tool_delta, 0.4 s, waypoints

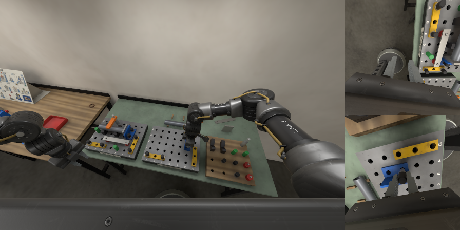R 104 692 321, 0 100 0, -19 0 -98, 22. L -449 584 184, 0 100 0, 42 0 91, 32. Base. Head 0 51. Camera 811, 0 78 63, 100 0 0

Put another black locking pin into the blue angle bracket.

R500500509500500500487 L500500500 B500500500
